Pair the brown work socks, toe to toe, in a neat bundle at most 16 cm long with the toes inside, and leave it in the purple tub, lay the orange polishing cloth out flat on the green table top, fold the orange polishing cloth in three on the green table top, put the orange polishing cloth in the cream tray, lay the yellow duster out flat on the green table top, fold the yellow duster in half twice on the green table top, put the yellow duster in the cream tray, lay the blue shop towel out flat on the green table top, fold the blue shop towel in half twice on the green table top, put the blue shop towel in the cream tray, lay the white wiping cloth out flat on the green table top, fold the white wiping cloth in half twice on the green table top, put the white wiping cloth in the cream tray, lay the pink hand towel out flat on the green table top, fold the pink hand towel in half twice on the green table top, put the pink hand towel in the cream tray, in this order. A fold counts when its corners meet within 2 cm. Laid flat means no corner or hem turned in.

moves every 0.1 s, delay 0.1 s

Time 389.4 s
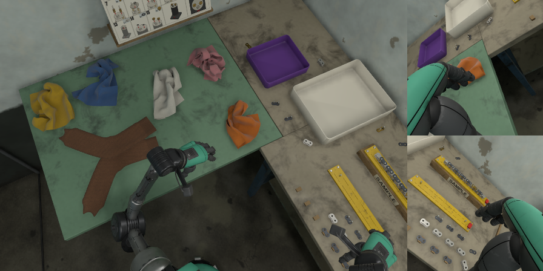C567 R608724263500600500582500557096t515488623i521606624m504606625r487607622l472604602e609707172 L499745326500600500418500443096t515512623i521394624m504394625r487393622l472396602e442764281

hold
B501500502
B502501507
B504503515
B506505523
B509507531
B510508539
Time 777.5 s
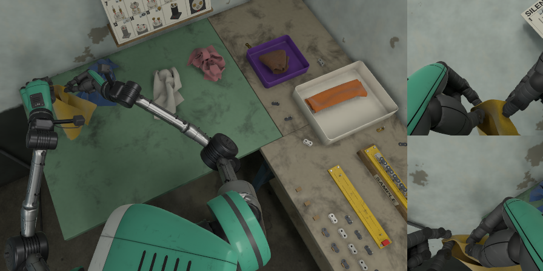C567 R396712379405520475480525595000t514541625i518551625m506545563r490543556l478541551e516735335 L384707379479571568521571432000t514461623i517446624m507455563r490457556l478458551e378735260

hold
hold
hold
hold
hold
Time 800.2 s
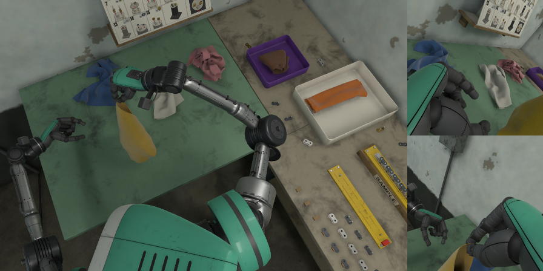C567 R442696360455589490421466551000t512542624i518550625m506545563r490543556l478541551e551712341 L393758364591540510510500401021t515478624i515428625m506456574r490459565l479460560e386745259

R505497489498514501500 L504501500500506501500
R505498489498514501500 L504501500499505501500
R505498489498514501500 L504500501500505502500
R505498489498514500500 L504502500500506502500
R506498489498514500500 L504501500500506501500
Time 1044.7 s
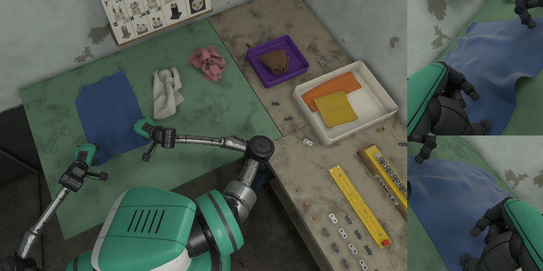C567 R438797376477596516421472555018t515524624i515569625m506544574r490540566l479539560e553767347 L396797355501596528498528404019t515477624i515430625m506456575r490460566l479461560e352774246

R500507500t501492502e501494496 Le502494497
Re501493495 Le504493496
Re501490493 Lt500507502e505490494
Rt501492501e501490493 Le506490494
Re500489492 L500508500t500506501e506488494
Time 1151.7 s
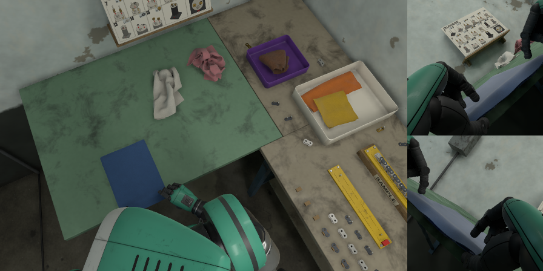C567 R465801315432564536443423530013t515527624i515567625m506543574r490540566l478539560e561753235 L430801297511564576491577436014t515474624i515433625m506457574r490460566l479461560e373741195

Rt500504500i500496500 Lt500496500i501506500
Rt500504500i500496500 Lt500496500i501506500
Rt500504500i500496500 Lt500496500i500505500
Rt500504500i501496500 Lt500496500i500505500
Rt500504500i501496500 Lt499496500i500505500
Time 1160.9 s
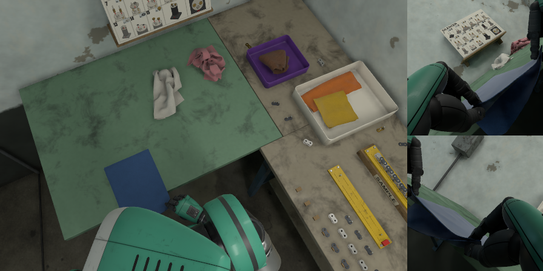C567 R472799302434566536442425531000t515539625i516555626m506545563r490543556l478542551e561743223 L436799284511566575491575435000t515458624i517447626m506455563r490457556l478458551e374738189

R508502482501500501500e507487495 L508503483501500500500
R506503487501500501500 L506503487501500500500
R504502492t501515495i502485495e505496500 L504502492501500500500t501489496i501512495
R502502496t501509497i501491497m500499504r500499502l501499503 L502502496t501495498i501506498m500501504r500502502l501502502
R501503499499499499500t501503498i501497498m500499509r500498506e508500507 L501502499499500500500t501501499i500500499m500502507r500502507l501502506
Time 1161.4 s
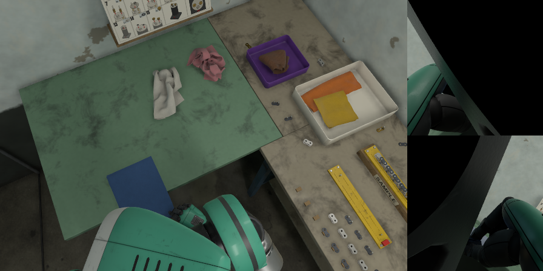C567 R475800296433564537443424530000t514538626i516554626m506545564r490542556l478541551e564739221 L439800278511564576491576436000t515459624i516447626m506455564r490458556l478458551e375739188

R500502501t501494499i499510501m500500508r500498509l501498507e508500508 L500501500498500500500t501510500i499491500m500500507
R500502501499500499500t501501499i500503500m500500506l500499504 L500501501498500500500t500504500i499496500m500500506r500501504l500501503
R500501500499500498500t500497499i498512499m500500504r500500504 Lt500508500i499492500m500500505r500500502l500500502
R500501499499500498500t500501500i500503499l500500502 L499501499498500500500t500504500i500496500r500500502l500500502
R502499498499500498500t499494500i499507499r500500501 L499500497497501500500t500508500i499492500r500500502l500500502
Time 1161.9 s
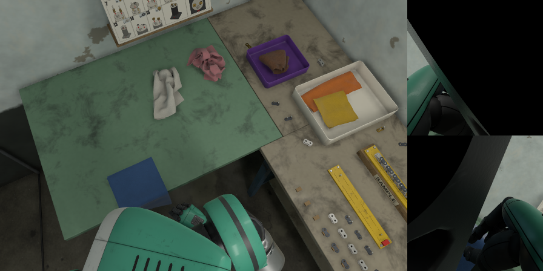C567 R475801296434567535441425531002t515535624i516560626m506544574r490540565l479540558e566738224 L439801278511567574491575434006t515468624i516438625m506456574r490459564l479460558e375738187

R506500496498500497500t500498500i500501500 L499499493497501501500t500503500i499497500r500500502
R511500494498499497500t500493500i499506500 L499499488497501501500t500507500i499493500l500501501
R515499492499499497500t500497500i499503500 L498500482497501501500t500503500i500497500r500500501
R518499490499499497500t500492500i500508500 L498500479497501500500t500505500i500495500
R516499490499499498500t500493500i500507500 L498500480497500500500
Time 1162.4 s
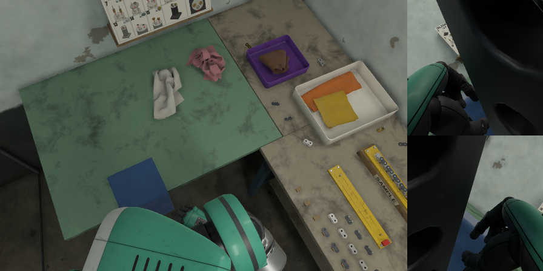C567 R481801293438571533437429532012t515528624i515565626m506544575r490540566l479539559e570733222 L439801271511571570489571430016t515475624i515431625m506456574r490460566l479461559e373733186

R509500494i500506500 L499499489498500500500
hold
hold
hold
L500500500
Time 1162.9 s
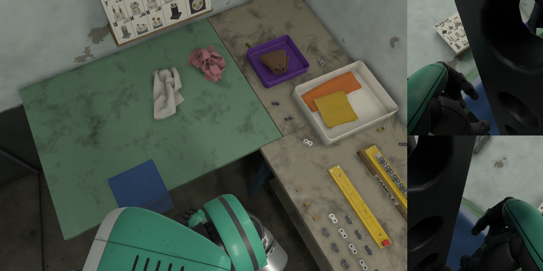C567 R483801291438571532436430532020t515523624i515571626m506544575r490540566l479539559e571731222 L438801269511572569489569429019t515477624i515429625m506456574r490460566l479461559e372731185

hold
hold
hold
hold
hold
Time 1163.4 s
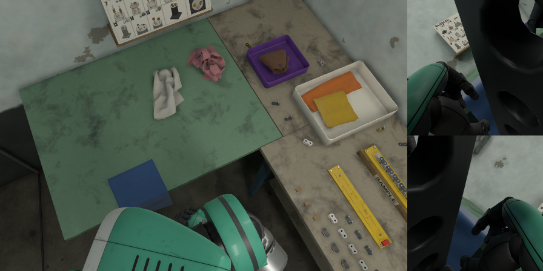C567 R483801291438571532436430532020t515523624i515571626m506544575r490540566l479539559e571731222 L438801268511572569489570429019t515477624i515429625m506456574r490460566l479461559e372731185

hold
hold
hold
hold
hold
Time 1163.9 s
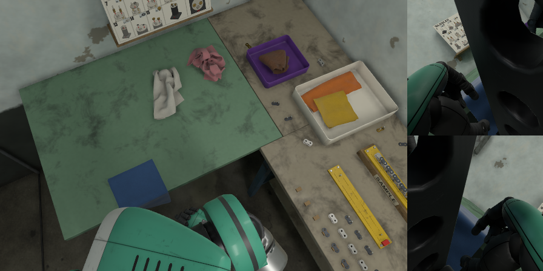C567 R483801291438571532436430532020t515523624i515571626m506544575r490540566l479539559e571731222 L438801268511572569489570429019t515477624i515429625m506456574r490460566l479461559e372731185

hold
hold
hold
hold
hold
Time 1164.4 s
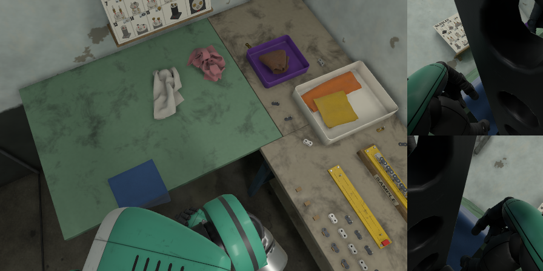C567 R483801291438571532436430532020t515523624i515571626m506544575r490540566l479539559e571731222 L438801268511572569489570429019t515477624i515429625m506456574r490460566l479461559e372731185

hold
hold
hold
hold
hold
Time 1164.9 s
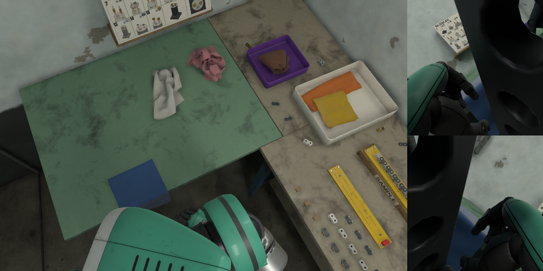C567 R483801291438571532436430532020t515523624i515571626m506544575r490540566l479539559e571731222 L438801268511572569489570429019t515477624i515429625m506456574r490460566l479461559e372731185

hold
hold
hold
hold
hold
R495493509498499497500i500499500 L497494509498501501500
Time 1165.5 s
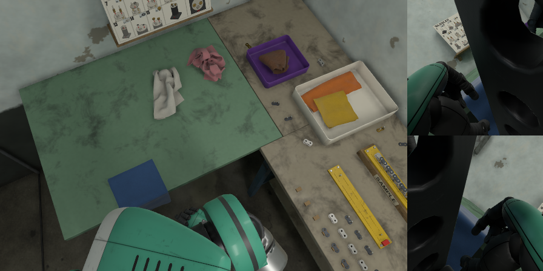C567 R483801291438571532436430532020t515523624i515571626m506544575r490540566l479539559e571731222 L438801268511572569489570429019t515477624i515429625m506456574r490460566l479461559e372731185

R490487518497499495500t500501500 L493488519495501501500t500499500i500501500
R486484523497499494500 L490484525493501501500
R486485523497499494500i500498500 L490484525493502501500
R486486523497498494500t500501500i500499500 L490486525494502502500t500496499i500505499m500500499r500500499
R487487523497498494500 L489487525493501502500t500499500i500501500m500500501r500500501
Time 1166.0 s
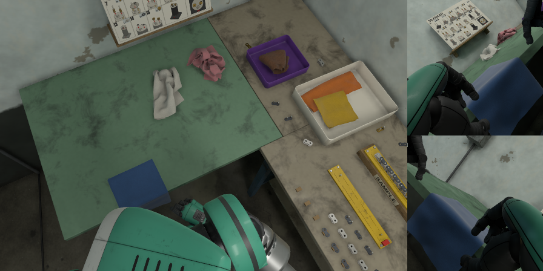C567 R478795300444578527430437534018t515524624i515570626m506544574r490540566l479539559e583734239 L434795278512578561486563423018t515476624i515430625m506456574r490460566l479461559e368726188

R486487524496499492500 L488488526490500502500m500500501
R485486524494501489500 L488487526487499502500
R485487524493502486500 L489488526485499503500
R488490525493502484500e497492591 L489489526484499503500r500500499
R489492526493502484500 L489490526483499503500
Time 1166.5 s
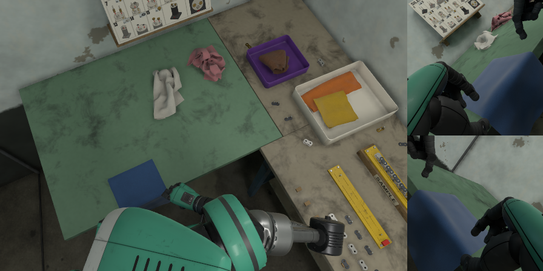C567 R471790311459589519420454539018t515524624i515570626m506544574r490540566l479539559e590732285 L429790290508589544484545412017t515475624i515431625m506456575r490460567l479461559e364724193

R487493526493501485500 L489491526483499503500
R486493527493501485500 L490492527484499503500
R486495528493501485500 L489497528484499503500
R482498530492501486500 L488501532484498502500e498514540
R479503533492501487500 L486505536484498502500
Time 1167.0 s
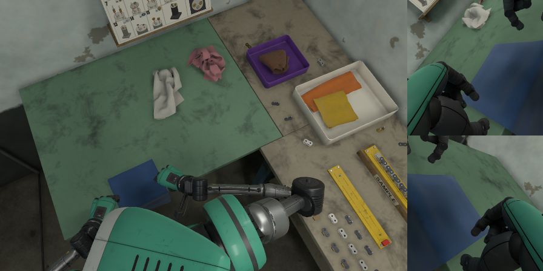C567 R465787324485598509413482545018t515524624i515570626m506544574r490540566l479539559e577740304 L422787303502598518484518403017t515475624i515431625m506456575r490460566l479461559e362731209

R475509536492501488500 L486510540485498502500
R475513535493502488500 L487514540485499502500
R479514529493502487500 L491515533485499502500
R485514520494502488500 L494514524486498502500
R492512511496501492500 L497512512491499502500
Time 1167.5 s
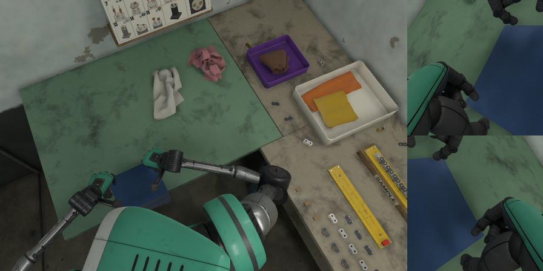C567 R455793340507600496413509548018t515524624i515570626m506544574r490540566l479539559e554750315 L416793321499600491487491401017t515475624i515431625m506456575r490460566l479461559e366738232

R497510503 L499510504
R500508500 L500508500
R500506499 L501507499
R500505500 L500505499
R500504500 L500504500
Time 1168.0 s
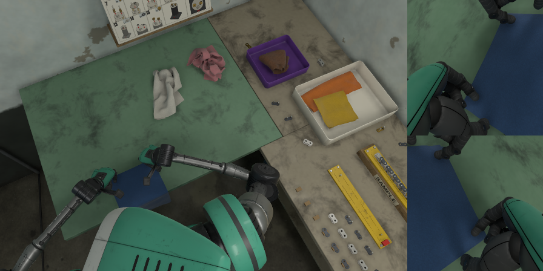C567 R454798341512599493414514548018t515524624i515570626m506544574r490540566l479539559e551751315 L416798322498599486487486402017t515475624i515431625m506456575r490460566l479461559e367740234

hold
R501502500
R500502501 L499503500
R499502503i499501500 L498503502i499498500
R498502506 L497503504
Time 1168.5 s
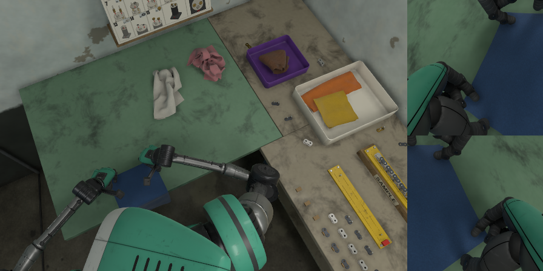C567 R453798342512599494413513548017t515524624i515568625m506544574r490540566l479539559e551751315 L416798323498599487487487402016t515475624i515433625m506456575r490460566l479461559e367740234

R497502508 L495502507
R495501511i499503500 L494502510i499496501
R494501513 L492502513500499500500i499495501
R494501515i499504501 L492502515i499494501
R493501516 L491502515
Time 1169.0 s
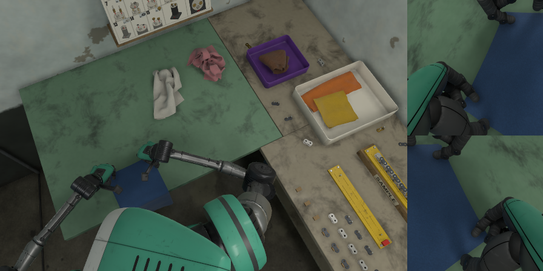C567 R451798347512599493413514548017t515524624i515568625m506544574r490540566l479539559e548752317 L413798328498599487488487402016t515475624i515433625m506456575r490460566l479461559e368740237

R492501517 L491502515i499493501
R492502517i500504501 L491502516i499494501
R492502516 L491502516i499494502
R492502515 L492502516i499494502
R493502515i499505500 L493503515
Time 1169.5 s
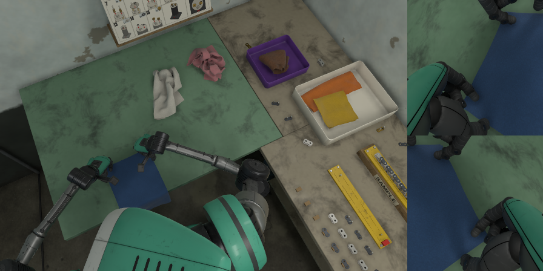C567 R447798354512599493413514548017t515524624i515568625m506544574r490540566l479539559e542751320 L409798336498599487488487402016t515475624i515432626m506456575r490460566l479461559e370740242

R493502514 L492503514i499493501
R494502512 L493503512
R495501510i499505501 L494503509
R496501507 L495503507
R498501505 L496503505
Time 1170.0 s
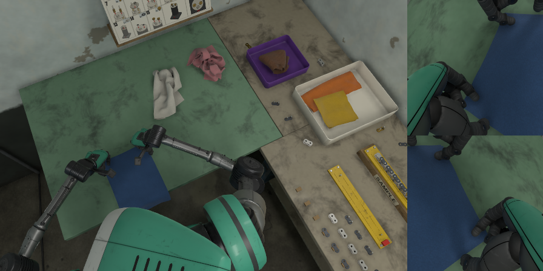C567 R444798360512599493413514548018t515524624i515570625m506544574r490540566l479539559e538751321 L407798341498599487488487402017t515475624i515431626m506456575r490460566l479461559e371740246

R499502503
Li499493500
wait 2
Ri500503501
Li499495501
hold
Li499496501
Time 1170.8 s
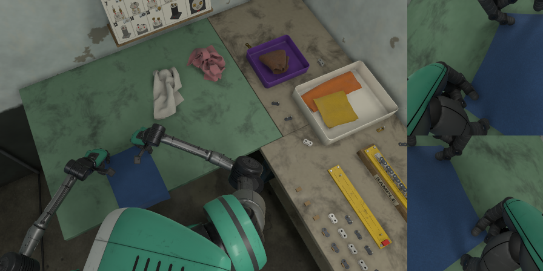C567 R444798360512599494413513548018t515524624i515570626m506544574r490540566l479539559e537751322 L406798342498599487488487402017t515475624i515430626m506456575r490460566l479461559e371740246

R500501500
R500497500500500500500i499502500 L499499500500500500500
R500493500501500501500 L499494499501500500500e495495498
R501490499501500502500i500501500 L500491498502500500500i500497500
R502490497501500503500t500499500i500500499 L501489497503500500500t500502500i500500499
R505490493503500506500i500499500 L503491491506500499500i501503499
R510492486505500509500t500498500i500501500 L505492484510500498500t500503501i500501500
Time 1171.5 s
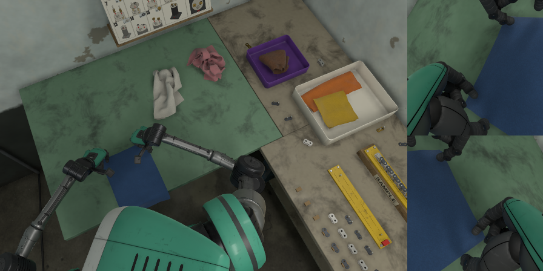C567 R444794360508600495413510548019t515524624i515571625m506544574r490540566l479539559e541750321 L406794341498600490488490401020t515476624i515427625m506456575r490460566l479461559e369738243

R517494477506499510500t500498500i500501500 L509494473512501498500t500502500i500501500
R522494469506499511500t500498500 L513494464512501498500t500502500i500499500
R525495461506499511500t500498500i500501500 L516495456512501498500
R527496457506500511500t500498500i500502500 L518496453512500498500t500502500i500498500
R527497457506499511500t500498500 L519497453512500498500
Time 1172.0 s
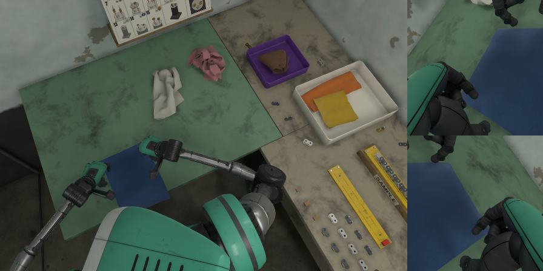C567 R453791346490599506413488547022t515521624i515572626m506544574r490540566l479539559e564749309 L412791326501599511487511402023t515479624i515427625m506456575r490460566l479461559e364737221

R526499458506499511500t500498500i500502500 L519499455513501498500t500503500i500498500
R525503459507500513500t500497500i500503500 L518503456515501498500i500498500
R524506459507500514500t500499500i500501500e539477462 L519506456516500497500i500499500
R523508460507500515500t500496500i500503500e532480460 L519509458516500497500t501503500i500497500
R520510463507499514500 L518511462515500497500
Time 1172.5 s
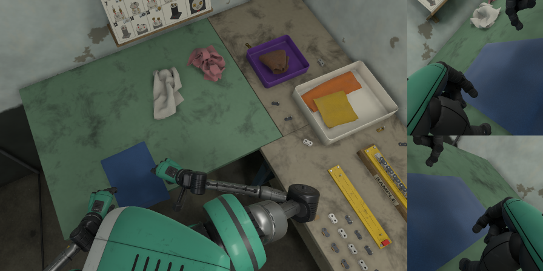C567 R465791326468593517418464544026t515518624i515576626m506544574r490540566l479539559e584739291 L422791304505593536487536408027t515482624i515424625m506456575r490460566l479461559e367733197

R518513466507500513500t500498500 L516513466514500498500t500502500e515499467
R515513473508500513500t500497500i500503500 L513512471515500498500t500503500i500497500
R514514478508500514500t501500500i500500499 L510514476516500498500t499500500i500499500e517504477
R512516484507500512500t501497500i500502500 L507516482514500498500t500502500i500498500
R507515491505501509500t501500500i500501500 L505513491511500498500t500501500i500499500
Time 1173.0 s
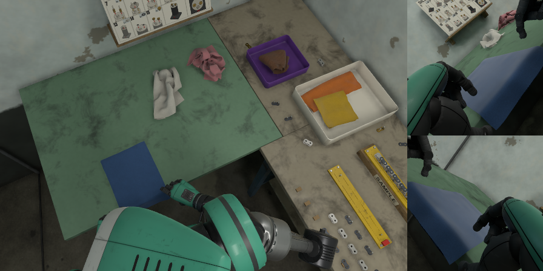C567 R472796312447580528429440537031t515515624i515578625m506544574r490540566l479539559e582742250 L429797290508581559489559420032t515485624i515421625m506456575r490460566l479461559e374734184

R502514497504501506500t500498500i500503500 L503512498509500498500t500502500i500498500
R499512499503500506500t499500500i500501500 L503511501508500499500t500501500i500499500
R497511497503500506500t500498500i500502500e476511478 L504510501507500499500t500502500i500499500
R496510497504500507500t500499500i500500501 L505509501507500499500t500501500
R495509496504500507500t500498500i500501500 L505509501507500499500t500502500i500499500
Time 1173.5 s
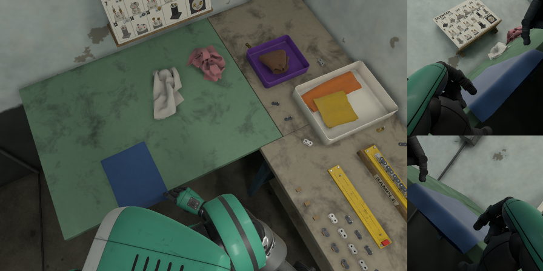C567 R472802310438571533438429533035t515513624i515582625m506544574r490540566l479539559e569747236 L431802290510571570490571430035t515488624i515419625m506456575r490460566l479461559e378740185

R494508496503500506500 L505509501507500499500i500499500
R495506497502500504500 L504506502506500499500
R498503499 L503503501
R500501500500500501500
hold
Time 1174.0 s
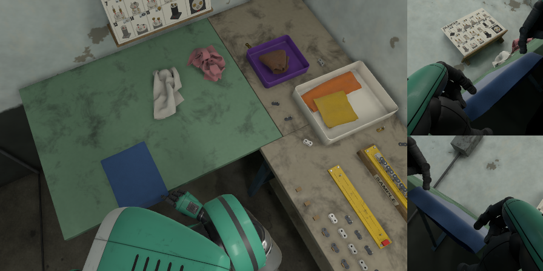C567 R470805309433564536443423530036t515512624i515582625m506544574r490540566l479539559e564750233 L433805290511564576491577437037t515489624i515418625m506456575r490460566l479461559e380744186

hold
R496500503t500498500i500502500 L505501507t500502500i500498500
R493501506t500497500i500503500 L510501515i500497500
R491502508t500496500i500504500 L513501519t500503500i500496500
R491502508t500498500i500502500 L512501519
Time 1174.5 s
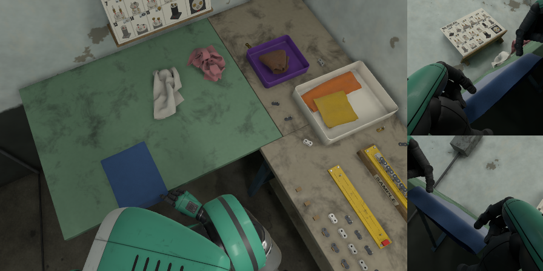C567 R468805310432564536443423530040t515509624i515584625m506544574r490540566l479539559e563752235 L435805294511564576491577437040t514491624i515416625m506456575r490460566l479461559e383748188

R491501509t500496500i500503500 L510501518t500504500i500497500
R492500509t500497500 L508500517
R491500511 L506500517i500498500
R490500512 L504499519
R491499512 L502499517
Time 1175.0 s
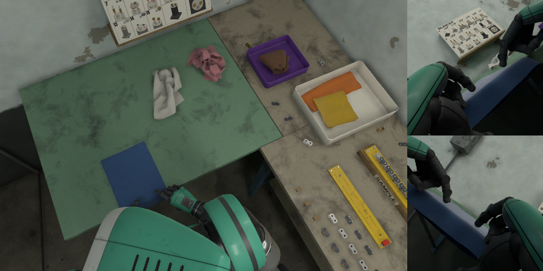C567 R463806315432564536444423530046t515505625i515588625m506544574r490540566l479539559e561756240 L440806303511564576491577437046t515495624i515412625m506456575r490460566l479461559e388754192

R494498509t500502500i500498500 L501498513t500498500i500502500e506505504
R498497504t500503500i500496500m500500499 L500497506t501496500i501504500m500500499
R500496500t500501500i500498500m500499500 L500496499t500498500i500502500
R502495497t500501500i500498500 L499496496t500498500i500502500
R503495496t500506500i500494500m500500499r500500499l500500499 L498495495t500494500i500507500m500500498r500500499l500499499
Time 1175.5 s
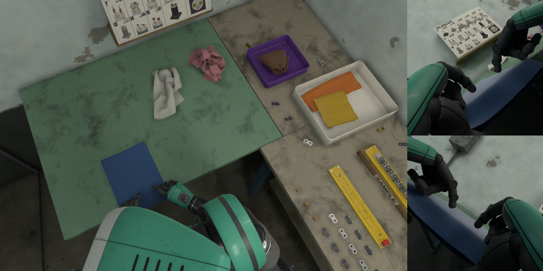C567 R462805318432564536443423530042t515507625i515585625m506543574r490540566l479539559e562756242 L440804307511564576491577437042t515492624i515415625m506456574r490460566l479461559e389755192

R503495497t500504500i500497500m500501500r499500500l500500501 L497494495t500497500i500503500m500500501r500500501l500500501
R503495497t500503500i500497500 L497494495t500496500i500504500m499500500r499500500l501500500
R503496497i500498500 L496496496t500499500i500501500m500500501r500500501l500500501
R503498497t500505500i500493500m500500498r500500498l500500499 L495497496i500503500
R502498498t500503500i500499500m500499500r501500500l500499500 L494497496t500494499i500507499m500500499r500500498l500500499
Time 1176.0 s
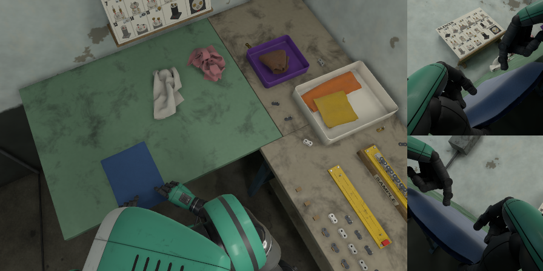C567 R463803316432564536443423530035t515512625i515579625m506544574r489540566l479539560e563755240 L438802305511564576491577437034t515487624i515420625m506456574r490460566l479461560e387752190

R501498498t500503500i500496500 L492498495t500501500i500501500m500500501r500500499l501500500
R501498499t500501500i500502500m500500501r500500501 L491499495t500495500i500504500m500500499l501500499
R501499499t500502500i500501500 L490499495t500499500i500498500m500500501r500500501l500500501
R501499499t500501500i500501500 L490499495i500499500
R501498498t500502500i500497500 L491499495t500498500i500501500
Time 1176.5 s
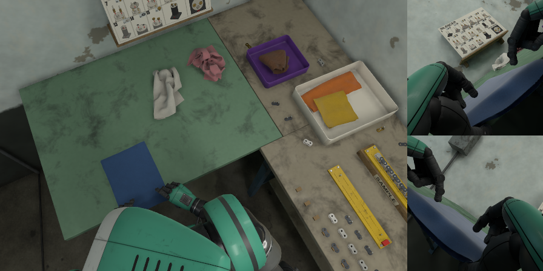C567 R464802316432564536443423530030t515516625i515578625m506544574r490540566l478539560e564754239 L434801302511564576491577437028t515483624i515424625m506456574r490460566l479461559e383749189

R502498498t500503500l501501500 L494499495i500503500
R502498498t501507499i501493499m500500498r500500498l501501498 L497498494t500493499i500507499m500500497r500500498l500500498
R503497498t500504500i500496500m499500500r500501500l501500500 L500498492t500496500i500503500m500500499r500500501l501500500
R503497498t500502500m500500501r500500501 L501498491t500498500r500500501
R502498498t500506499i500494499m500500499r500500499l500500499 L502499494t500495500i500505500m500500499r500500499l500500499
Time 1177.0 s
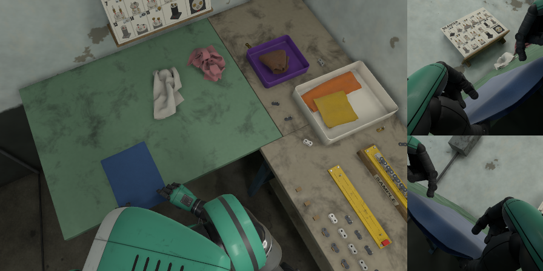C567 R465801315432564536443423530021t515521624i515572625m506544573r490540565l479539559e565753238 L432801299511564576491577437021t515478624i515428625m506457573r490460566l479461559e381746188

Rt500501500i500499500m500500501r500500501l499500500 Lt500501500i500501500m500500501r500500499l499500500
Rt500504499i500496499m500500499r500500499 Lt500496499i500504499m500500501l500500499
Rt500498501i500502501m500500501r500500501l500500501 Lt500501500i500498500m500500502r500500501l500500501
hold
Lt500502501
hold
R500500500t500501500i500499500
